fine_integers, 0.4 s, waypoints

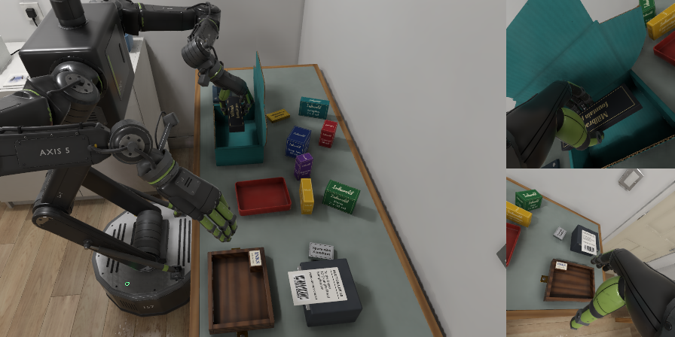R 319 -475 218, 0 0 -100, 92 -39 0, 96, tips 15 -12 123, 21 106 124, 4 106 125, -13 107 122, -28 104 102. L 413 1 127, -1 1 -100, -100 1 1, 42, tips 15 -16 124, 21 -74 125, 4 -74 125, -12 -74 122, -28 -70 109. Base. Camera 369 -892 789, 8 69 -72, 99 -11 1
31867,-47479,21762,-26172,-17327,-28,9600,1495,-1195,12309,2111,10564,12424,396,10618,12530,-1254,10668,12163,-2815,10435,10223,41348,146,12708,22101,-22316,-128,4244,1475,-1630,12449,2120,-7367,12541,384,-7379,12533,-1195,-7416,12189,-2761,-7001,10917,0,0,0

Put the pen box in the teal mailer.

31868,-47504,21775,-26177,-17329,-26,9600,1493,-1193,12310,2112,10562,12425,393,10616,12531,-1256,10666,12164,-2816,10434,10224,41523,102,8089,22221,-22269,-17,2745,1436,-3448,12147,2094,-6426,12351,413,-6767,12411,-1251,-7117,12104,-2750,-7018,10915,0,15,0
